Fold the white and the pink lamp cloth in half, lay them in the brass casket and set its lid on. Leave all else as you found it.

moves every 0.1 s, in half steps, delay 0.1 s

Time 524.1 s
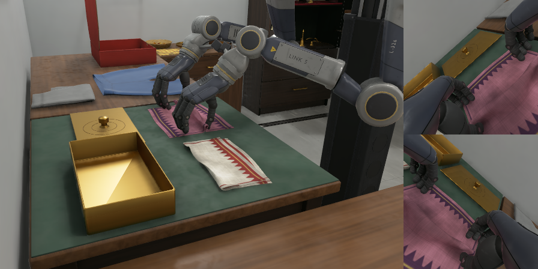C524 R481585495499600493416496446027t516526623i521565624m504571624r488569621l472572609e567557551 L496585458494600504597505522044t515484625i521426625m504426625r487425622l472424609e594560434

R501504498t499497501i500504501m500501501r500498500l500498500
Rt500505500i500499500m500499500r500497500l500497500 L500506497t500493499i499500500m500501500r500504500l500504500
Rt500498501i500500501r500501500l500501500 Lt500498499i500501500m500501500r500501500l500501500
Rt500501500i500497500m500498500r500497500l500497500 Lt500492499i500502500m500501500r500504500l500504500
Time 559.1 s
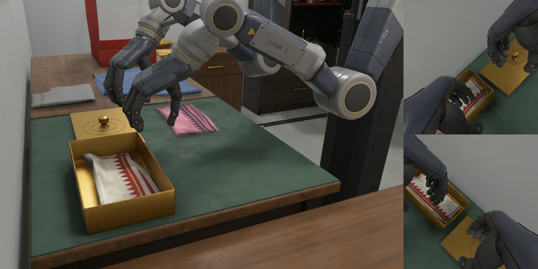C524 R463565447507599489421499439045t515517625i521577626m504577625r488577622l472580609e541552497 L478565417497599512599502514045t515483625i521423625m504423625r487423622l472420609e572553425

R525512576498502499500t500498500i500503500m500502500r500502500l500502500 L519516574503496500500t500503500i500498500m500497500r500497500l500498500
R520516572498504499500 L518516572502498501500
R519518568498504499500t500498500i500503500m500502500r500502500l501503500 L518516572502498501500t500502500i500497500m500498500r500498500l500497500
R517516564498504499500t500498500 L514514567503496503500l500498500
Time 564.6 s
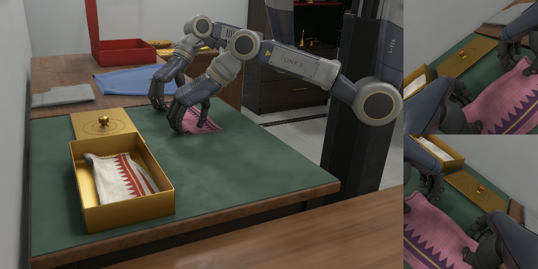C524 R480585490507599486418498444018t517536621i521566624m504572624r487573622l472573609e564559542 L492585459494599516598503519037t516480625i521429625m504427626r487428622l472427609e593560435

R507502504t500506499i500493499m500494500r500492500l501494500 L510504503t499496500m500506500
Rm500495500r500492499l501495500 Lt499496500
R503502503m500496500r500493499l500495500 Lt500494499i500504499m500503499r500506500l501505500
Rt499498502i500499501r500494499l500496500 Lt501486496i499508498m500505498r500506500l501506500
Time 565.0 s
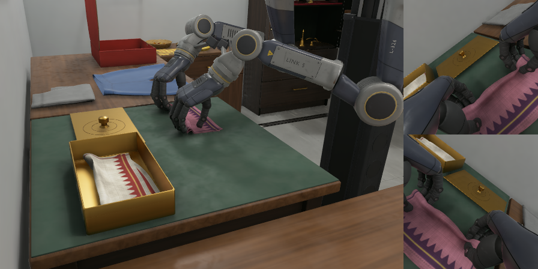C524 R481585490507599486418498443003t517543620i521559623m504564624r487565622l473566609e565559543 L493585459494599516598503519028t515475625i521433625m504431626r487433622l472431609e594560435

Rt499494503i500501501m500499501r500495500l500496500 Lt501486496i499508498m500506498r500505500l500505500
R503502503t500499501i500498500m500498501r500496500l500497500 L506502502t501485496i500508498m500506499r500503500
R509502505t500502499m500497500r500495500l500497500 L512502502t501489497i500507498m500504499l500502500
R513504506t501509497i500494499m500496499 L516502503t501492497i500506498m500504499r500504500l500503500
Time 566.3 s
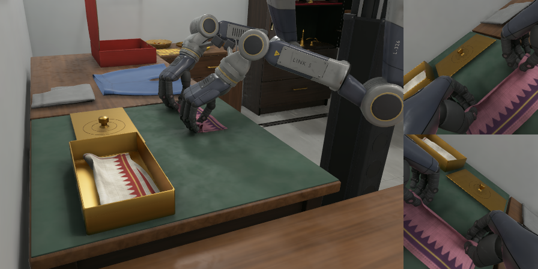C524 R484585493507599486418498443000t517544621i522557625m504556624r487556623l472556609e568557548 L497585461495599516598502519000t517456621i522443625m504444624r487445622l472444609e597561436

Lt500490496i499512496
Ri499489496m501496499l500499500 L503502500m500503499l500502500
Rt501512495l500498500 Lt500489496i499513496m500503499r500503500
Ri499488496r500498500
Li498513495m500503499l500501500
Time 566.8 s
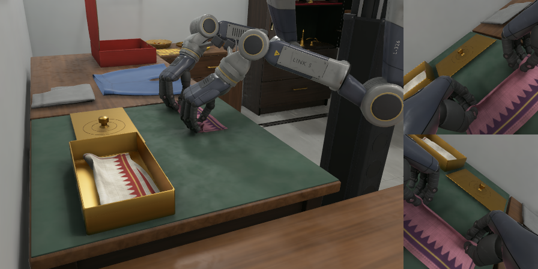C524 R484585493507599486418498443000t517544622i522557625m505555624r488554622l472554609e568557548 L497585460494599516598503519000t517456621i522443626m504445624r488447622l472447609e597561436

Lt500488495i498514495m500504499r500503499
R505496504501500498500t500513495m500496499r500498499 L504496501500500497500t500487495l500501500
R509484508501498498500m500496498 L506484505500502497500
R509470508501498498500i498488495m500495498r500498500l501499500 L506470505498502499500i499515495r500501500l500501500
R509464505501498498500t501513494i498487495 L506462502497502497500t499492497i499512496m500502499r500501500l501502500
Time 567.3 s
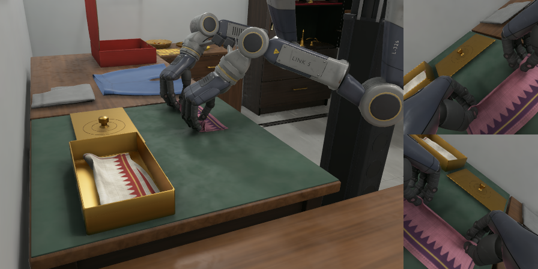C524 R485584494508599487418499443000t517544622i522557626m505555624r488552621l472553609e568557548 L498584461496599515598501518000t517456622i521443626m504447624r488450621l472448609e596561436

R507458498503498500500t500507497i499490497m500498499 L505458497t499497499i499509497m500501500r500501500
R505452494503498500500t500505498i500491497 L504454495498502499500r500501500
R503448487503496500500t500508497i500490496m500498499 L502450488498502499500t499495499i499510497
R501448480t500510496i499489496m500497499 L501444483498502499500t499496499i499509497
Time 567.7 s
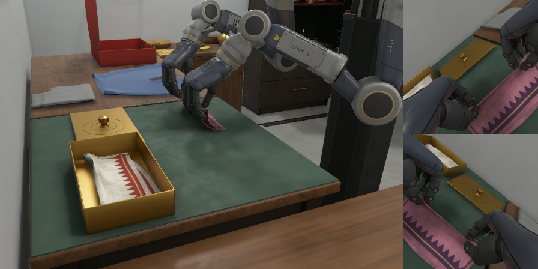C524 R486575494509599488419500442000t516544622i521557626m504554624r488551622l473552609e565559543 L499575461497599514599500517000t517457622i522444626m504447625r488451621l473450609e592560436

R501454474t500504499i499493498m500499500 L501450477498502499500r500501500
R502464473502498501500t499503499 L503460474497502500500t499495498m501502499l500501500
R506474465r500499500 L506472468i499509497
R508480460l500499500 L504480461500502500500
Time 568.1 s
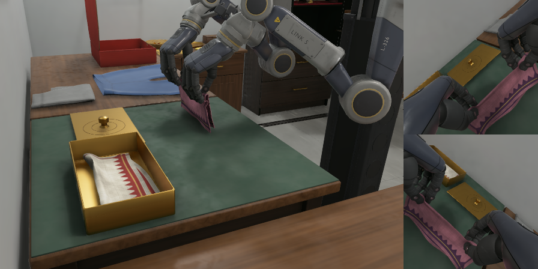C524 R486565489509599490420501440000t516543622i521556626m504554625r488551622l473552609e559561532 L499564456498599512599500516000t517457623i522444627m504447625r488452621l473450609e586559435

R507484451502498501500 L503484453500504500500
R508486441 L508486444
R510488435500498500500 L509488437
R511488434 L508490431498502499500
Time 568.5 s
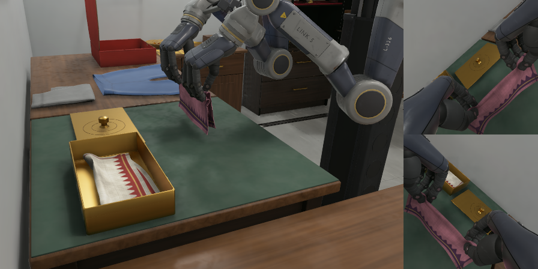C524 R487561478508599491421501439000t516543623i521556626m504554625r488550622l473551609e555561525 L500561446498599512599500514000t517457623i522444627m505447625r488452621l473451609e586559434

R510490432499498502500 L508492428
R508494431500498503500 L505494429
R504496430502498501500 L503494432499502502500
R501498430500498500500e493490450 L504496436
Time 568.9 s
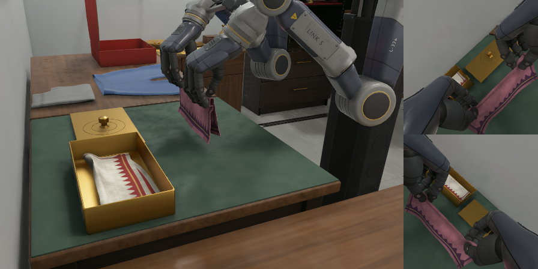C524 R489559462508599491421501438000t516543623i521556626m504554625r488550622l473551609e552560517 L501559430499599511599500513000t517457623i522444627m505447625r488452621l473451609e585558431

R501498433500498500500 L503496440497502500500
R500498438500498503500 L501496443
R498496441500498503500 L498498446
R497498445502498501500 L497496448497502500500
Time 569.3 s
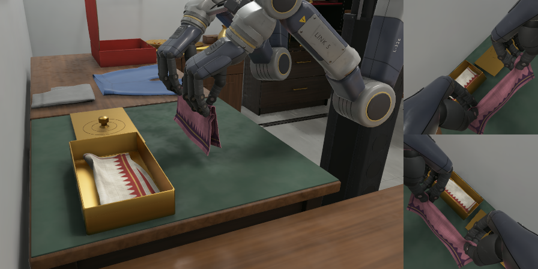C524 R489559447508599492422501437000t516543623i521556626m504554625r488550622l473551609e550558507 L501558416499599510599500511000t517457623i522444627m505447625r488452621l473451609e583558428

R494498448 L495496446
R493500450500498503500 L494498448
R495500454 L493500452497502500500
R496498458 L494500458
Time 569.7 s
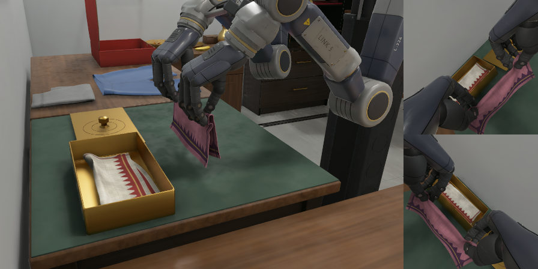C524 R487559435507600494423501436000t516543623i521556626m504554625r488550622l473551609e548554499 L500558404499600509599500510000t517457623i522444627m505447625r488452621l473451609e580556425

R495496459500498500500 L495500462
R494498461 L496500465
R494500466500500503500 L496500468497502500500
R493500471500500503500 L496498471
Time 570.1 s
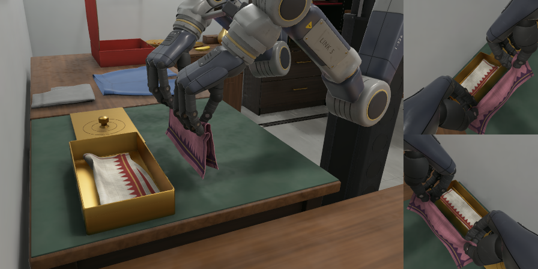C524 R486559425507600494424501435000t516543623i521556626m504554625r488550622l473551609e546551493 L498558395499600508600500509000t517457623i522444627m505447625r488452621l473451609e577554421

R495498481 L498498480
L501498493
hold
hold
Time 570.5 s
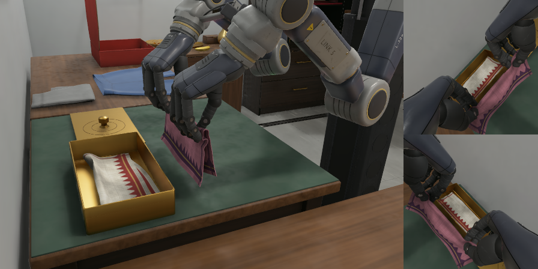C524 R485559421506600495424501435000t516543623i521556626m504554625r488550622l473551609e545550490 L497558390499600507600500508000t517457623i522444627m505447625r488452621l473451609e575553419

hold
hold
hold
R500500503 L499500504
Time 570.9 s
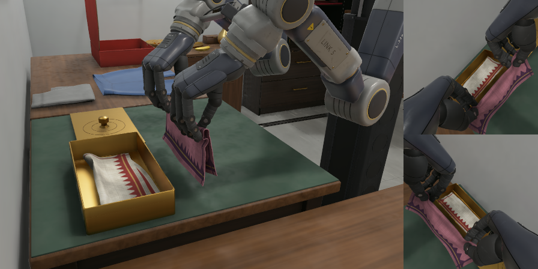C524 R485559421506600494424501435000t516543623i521556626m504554625r488550622l473551609e545550490 L498558390499600507600500508000t517457623i522444627m505447625r488452621l473451609e576553419

R499500504
hold
hold
hold
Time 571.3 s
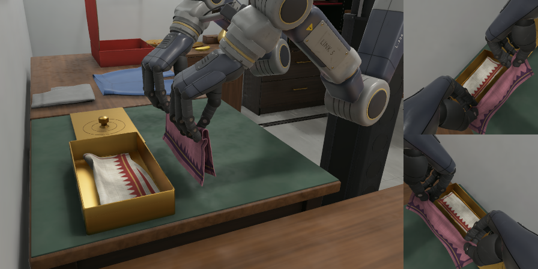C524 R484559421506600494424501435000t516543623i521556626m504554625r488550622l473551609e545550490 L497559390499600507600500508000t517457623i522444627m505447625r488452621l473451609e576553419

hold
hold
R490498497 L490496497
R478498492 L479498490
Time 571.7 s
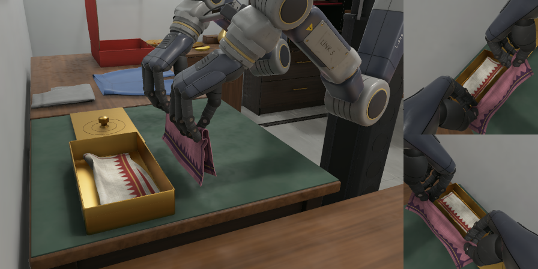C524 R484559421506600494424501435000t516543623i521556626m504554625r488550622l473551609e545550490 L497559390499600507600500508000t517457623i522444627m505447625r488452621l473451609e576553419

R471500488 L470502486
R466504487502498501500 L466506484500500500500
R464506483 L460508485
R462506483 L459512484
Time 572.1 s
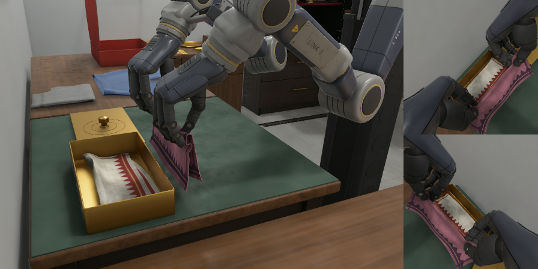C524 R477560418505600495425501434000t516543623i521556626m504554625r488550622l473551609e542547487 L490560386500600507600500508000t517457623i522444627m505447625r488452621l473451609e571551417

R460512485t500506498i499493497m500498499 L459516484500500500500t499494498i499510497
R460518485500500500500t500505499i499494498 L460520485t499492497i499511496m500502499
R462524486500500497500 L463526485501500498500t500489496i498512496m500503499
R463528488t500507498i500492497 L468528486t500487495i498513495
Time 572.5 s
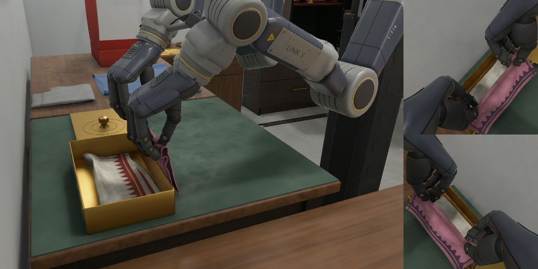C524 R468564414506600496425502434000t516543623i521556626m504554625r488550622l473551609e537543484 L480564382500600508600499508000t517457623i522445627m505447625r488452621l473451609e566547414

R469528490500502497500t501509497i500490497m500497499 L471526488500500497500t500485494i498514494m500504498
R475528492t501511495i499489496 L475524492500500497500t501483493i499516494m500505498
R478524495501500498500t501513494i499488495m500496498r500499500 L478522495501500498500
R484520497503500497500t500507497i499491497m500497499l500499500 L483520496501500498500t500487494i499514494m500504498
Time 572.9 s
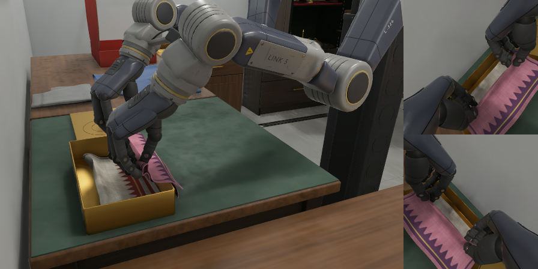C524 R462570411509600496425504434000t516543623i521556626m504554625r488550622l473551609e532540482 L475570380503600509600496508000t517457623i521444627m504448625r488452621l473451609e562543412

R491510498t500505498i499493497m500498499 L491510498t499492497i498511496m500502499r500501500
Lt499494498i498510496m500501499
Li498510497
Ri500493498 Lt499494498
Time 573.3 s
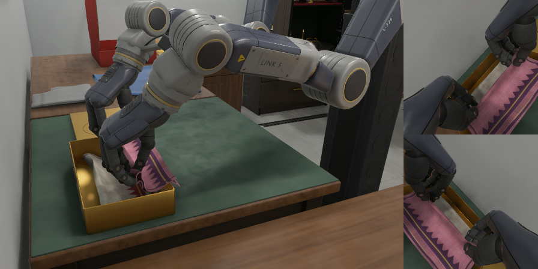C524 R459573410510599497425506435000t516543623i521556626m504553625r488549622l473550609e530539481 L472573379504599510600496507000t517457623i522444627m504448625r488453621l473451609e561542411

hold
hold
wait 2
R502502501 L499500502
R498504499499500502500 L497504500
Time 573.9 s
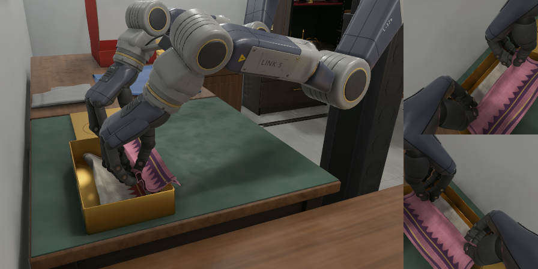C524 R460573410510599497425506435000t516542623i521555626m504553625r488549622l473550609e530539481 L472573379504599510600496508000t516458623i521445627m504448625r488453621l473451609e561542411

R494506498 L494506500
R494506498499500502500 L494506500499498502500
R494506498 L494506500
R496506499499500502500 L496506502499500502500
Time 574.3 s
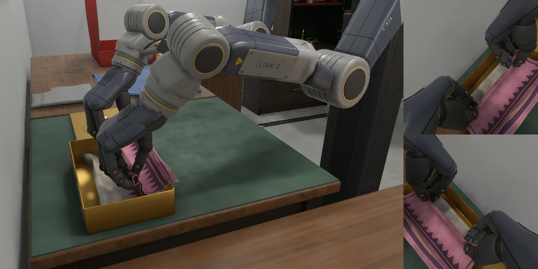C524 R458574409509600497425505435000t516542623i521555626m504553625r488549622l473550609e529538481 L471574379503600509600496508000t516458623i521445627m504448625r488453621l473451609e560541411

R496506499499500502500 L494506500
R494506498499500502500 L493508499499500502500
R494504498497500503500 L493506499497500503500
R495506496 L493506499
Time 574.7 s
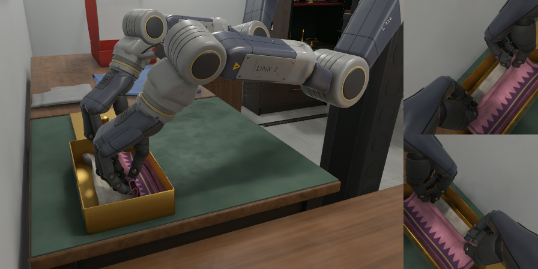C524 R457576409508600496425504434000t516542623i521555626m504553625r488549622l473550609e528538481 L469576378502600509600497508000t516458623i521445627m504448625r488453621l473451609e560541411

R495506496499500502500 L493506502499500502500
R494504498497500503500 L493502502
R494504500499500504500 L494504500497500503500
R494506500499500504500 L494504498498500506500
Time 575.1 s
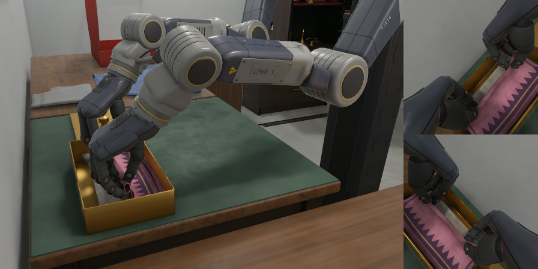C524 R455577407506600495425501434000t516542623i521555626m504553625r488549622l473550609e528538481 L467577378501600508600498508000t516458623i521445627m504448625r488453621l473451609e559541411

R494504500497500503500e501496496 L494506498
R494504500497500503500 L494504498499498504500
R494504498498500506500 L494502500498500506500
R494506498498500506500 L494502500496500505500
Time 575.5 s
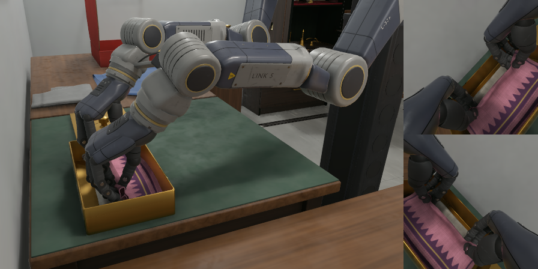C524 R454579407504600494425499434000t516542623i521555626m504553625r488549622l473550609e528538481 L465579377498600506600502509000t516458623i521445627m504448625r488453621l473451609e559541411

R494504498499500504500 L493502499496500505500
R491502498498500506500 L493502499499500504500
R491502498498500506500 L493502499499500504500
R494504498498500506500 L493502496498500506500
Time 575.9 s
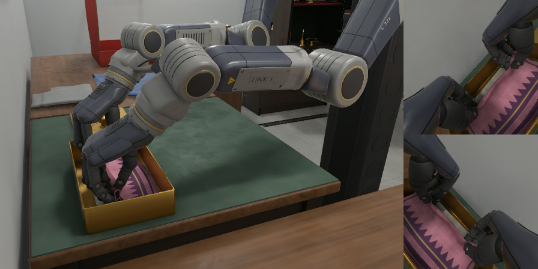C524 R452580406499600492425494434000t516542623i521555626m504553625r488549622l473550609e528538481 L464580376494600505600505508000t516458623i521445627m504448625r488453621l473451609e559541412

R494500498496500505500 L493502496498500506500
R494500500496500505500 L494500498498500506500
hold
L499498502
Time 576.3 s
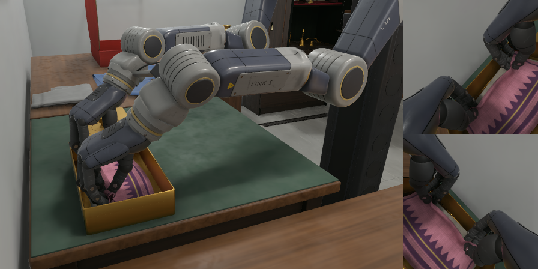C524 R450581405496599490425490434000t516542623i521555626m504553625r488549622l473550609e528538482 L461580375490599503599509508000t516458623i521445627m504448625r488453621l473451609e559541412

R502498501
hold
L503498503
R505496504t500504499i499495498m500500499r500502500l500502500 L506496505t500496499i500508497m500501500r500498500l499499500
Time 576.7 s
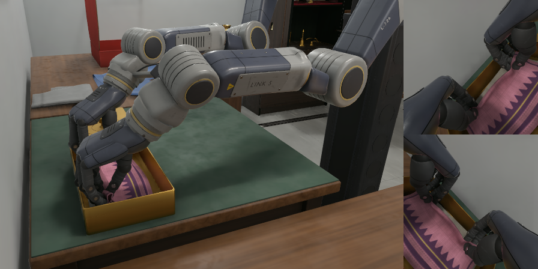C524 R450581405495599490425490434000t516542623i521555626m504553625r488549622l473550609e528538482 L461580375490599503599510508000t516458623i521445627m504448625r488453621l473451609e559541412

R509494505503502500500t499500500i499498499m500501500r500505500l499505500 L510496506t499499500i500505498m500499500r500495500l499496500
R513494506t499488502i500508500m500511501r500512500l499513501 L510494506t499510501i500493499m500490501r500488500l499488500
R510492506503500497500t500486502i500510500m500512501r500517501l500515500 L510492506501500498500t499514501i500487500m500487501r500483501l500484501
R506492505t500488501r500511500 L509492505t499514500i500487499m500489500r500488500l500489500
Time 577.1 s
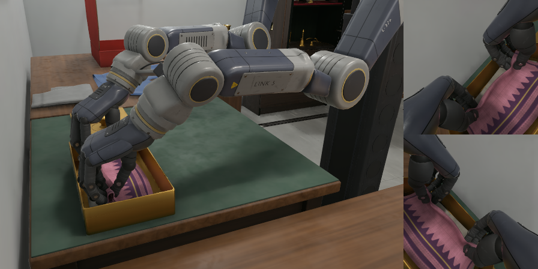C524 R451580406496600492425491435008t515536624i521559626m504560625r488557622l472560610e529539482 L463579376490599503599510508006t515463624i521442626m504442625r488444621l472443609e561542412

R503490503t500495500m500503500 L503490503t500507500i500495499m500495500r500493500l501493500
R502488501500500497500 L499484502500500497500t500501500m500499500
R497482500l500501500 L494480500501500496500
R491476498501500496500 L493478499501500496500i500501500
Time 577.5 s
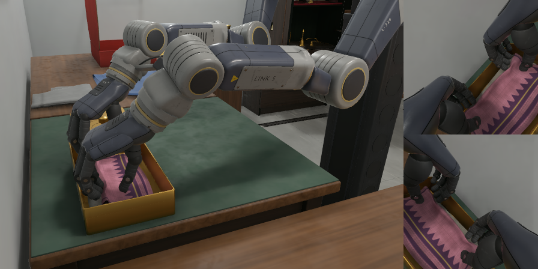C524 R452578406498600492424493435022t515528624i521566626m504566625r488565622l472567609e529538481 L463577376492600504599508508023t515472624i521434625m504434625r488434622l472433610e560542412

R491474498t500499500i500501500m500501500r500501500l500501500 L491474498501500496500t500501500i500500501m500499500r500499500l500498500
R493470499502500494500l500501500 L496472499502500494500
R496468502504500493500r500502500l500501500 L499472502504500493500t500502500i500499500m500498500r500498500
R502466504502500494500t500498500i500502500m500502500r500503500l500503500 L503472503502500494500t500502500i500498499m500498500r500498500l500498500
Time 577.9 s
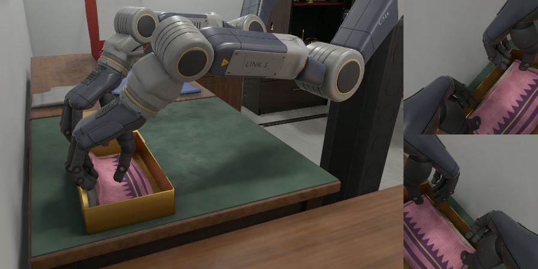C524 R450573405501600493424497435024t515527624i521566626m504566625r488566622l472568609e526535479 L462573376495600505600504508024t515472624i521434626m504434625r488434622l472431610e557538410

R509468505502500494500l500502500 L507472504501500496500r500498500
R507476504 L506476502
L503488503501500498500
hold
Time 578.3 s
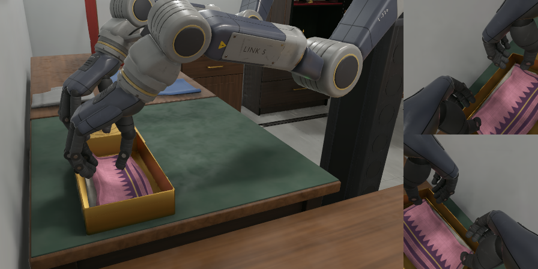C524 R451567405505600495424501435027t515526624i521568626m504568625r488569622l472570609e524532477 L462567376498600507600501508028t515474624i521432625m504432625r487431622l472429610e555536409

L502500501
Rt500499500i500501500m500501500l500501500 Lt500501500i500499500m500499500r500499500l500499500
R501496511r500501500 L508494499
R499494526500498500500 L518488494t500502500i500498500m500498500r500498500l500498500
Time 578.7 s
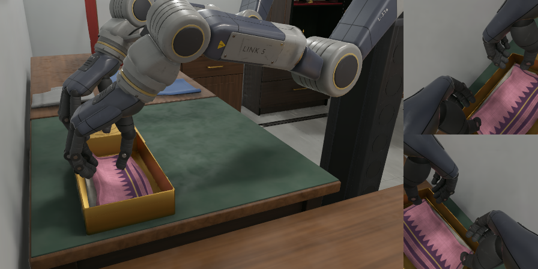C524 R451566406505600495424501435028t515525624i521569626m504569625r488569622l472571609e524532477 L463567376499600507600500508029t515475624i521431625m504431625r487431622l472429610e555535409

R496494536502496501500t500498500i500502500m500502500r500502500l500502500 L526484491497500500500t500502500m500498500r500498500l500498500
R493492539500494503500t500499500i500501500m500501500r500501500l500501500 L530482489t500502500i500498500
R494490545500494503500t500496500i500503500m500503500r500503500l500504500 L534478487497502500500t500503500i500497500m500498500r500498500l500497500
R495488553502496501500t500499500i500501500m500501500r500501500l500501500 L536478486497502500500i500498500l500498500
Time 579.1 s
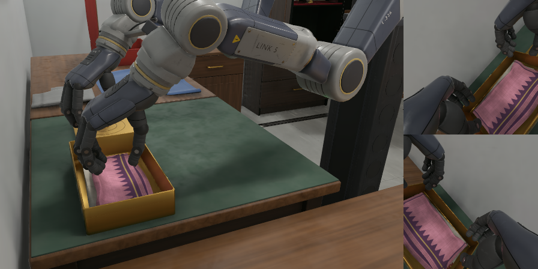C524 R449565413504600496426500432031t515524624i521570626m504570625r487571622l472572609e525535480 L468564373499600506600501508033t515477624i521429625m504429625r487429622l472427610e557537408

R494490557502494501500t500496500i500504500m500504500r500504500l500504500 L538484485497500500500t500504500i500497500m500496500r500497500l500496500
R492494556502494501500t500499500i500501500m500501500r500500499l500501500 L541490485t500502500i500499500m500498500r500498500l500498500
R490498559502494501500t500497500i500503500m500503500r500503500l500503500 L546494486498500499500t500504500i500497500m500496500r500496500l500496500
R487500565502494501500t501499500i500500499m500501500r500501500l500501500 L548496486497500497500t500502500i500498500m500499500r500498500l500499500
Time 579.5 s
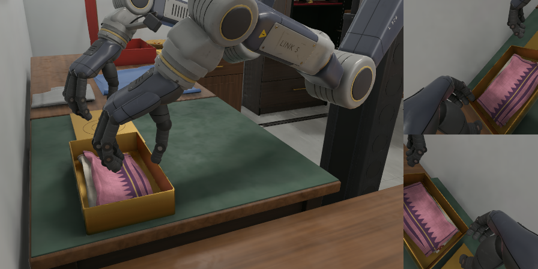C524 R448564425503600497429500429037t514521624i521573626m504573625r487573621l472576609e525539484 L477561369499600504600501508039t514480624i521426625m504426626r487426622l472423610e561540407

R487500565502494501500t501497500i500502500m500502500r500503500l500502500e496510515 L550498487t501504500i500496500m500496500r500496500l500496499
R487500565502494501500t500499500i500501500r500501500 L549500489t501502500i500498500m500499500r500499500l500499499
R488500561503492503500t500498500i500502500m500502500r500502500l500502500 L549500492497500500500t500504500i500496500m500496499r500496500l500496500
R488502558502494501500r500501500 L549498494t500501500i500499500m500499499r500499500l500499500
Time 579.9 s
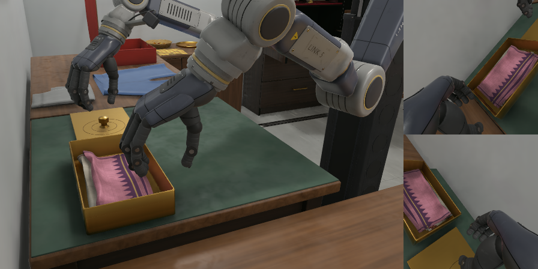C524 R444564439501600498433499426041t515519624i521575626m504575626r487576622l472578609e525543489 L488561366499600502600501508046t515484624i521423625m504423626r487422622l472420609e566544408

R490504552502494501500t500498500i500502500r500501500 L548498496t500504500i500496500m500496500r500496500l501496500
R491506548502494501500i500501500 L547500497t500502500i500499500m500498500r500498500l500499500
R493512539 L544500495498500499500t500504500i500496500m500496500r500496500l500497500
R496520533501498498500 L541498495t500501500i500499500m500499500r500499500l500499500
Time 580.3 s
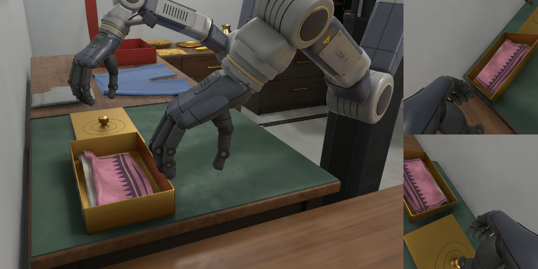C524 R442565450500600499436500423044t515517624i521577625m503576626r487577622l472579609e524545493 L498561365499600501600501508053t515487624i521420625m504419625r487419622l472417609e572548409

R498524527 L535498496t500503500i500497500m500497500r500497500l500497500
R498526522 L530500499
R500520513 L518500500
L508498499
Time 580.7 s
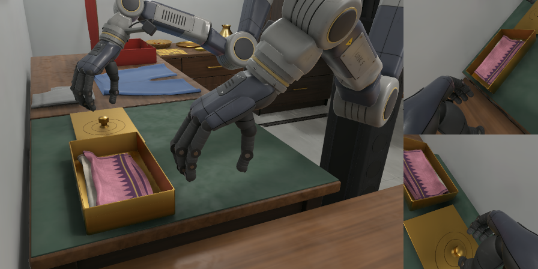C524 R441570455501600500437500422045t515517624i521577625m503577626r487577622l472579609e524547496 L505561364499600500600501508058t515490624i521417625m504416625r487416622l472413609e576550410

hold
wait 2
R500498503
R500500503
R502506501
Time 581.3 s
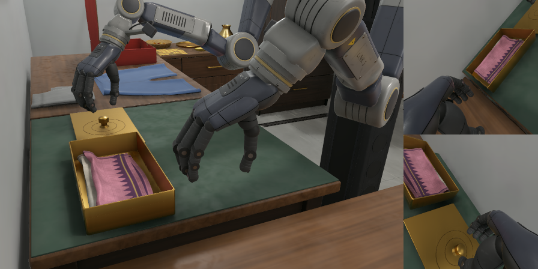C524 R441571456501600500437501422045t515517624i521577625m503577626r487577622l472579609e524547496 L506561364500600501600500508059t515490624i521416625m504416625r487415622l472413609e576550410

R503514500500500503500t500501500
R503520500
R502524501i500499500m501499500r500499500l501499500
R502526501
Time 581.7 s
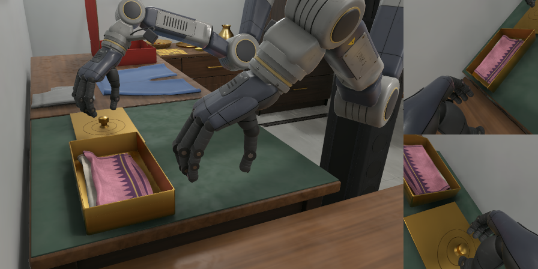C524 R441574455500600500437500422044t515517624i521577625m503577626r487577622l472579609e526548497 L505561364500600501600500508059t515490624i521416625m504416625r487415622l472413609e576550410

R502524501t500502500
R502522501t500501500i500499500m500499500r500499500l500499500
R502520501t500502500r500499500
R503516503t500501500i500499500
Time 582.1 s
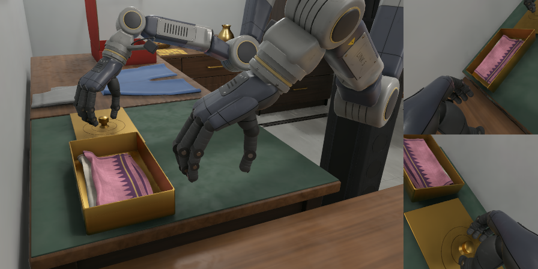C524 R441580455500600500437500422042t515519624i521576625m504575626r487576622l473578609e527549498 L505561364500600501600500508059t515490624i521416625m504416625r487415622l472413609e576550410

R502512504
R502506501
hold
hold
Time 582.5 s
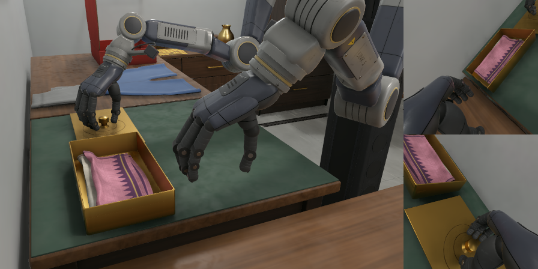C524 R441583456500600500437500422040t515519624i521575625m504575626r487575622l473577609e527550499 L505561364500600501600500508059t515490624i521416625m504416625r487415622l472413609e576550410

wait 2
Rt500505500i500495500m500495500r500495500l500496500
hold
Rt500505500i500495500m500494500r500495500l500496500
Rt500504500i500495500m500495500r500495500l500495500
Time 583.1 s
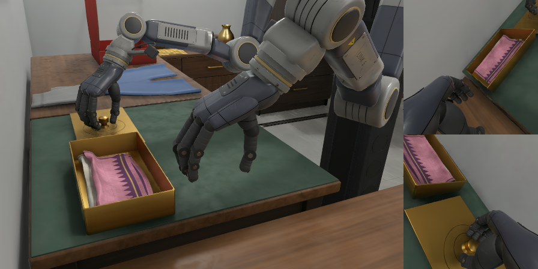C524 R441583455500600500437500422032t515523625i521570625m504570626r487571622l472574609e527550499 L505561364500600501600500508059t515490624i521416625m504416625r487415622l472413609e576550410

Rt500504500i500495500m500495500r500495500
Rt500504500i500495500m500494500r500495500l500495500
Rt500505500i500495500m500494500r500495500l500495500
Rt500505500i500495500m500494500r500495500l500495500
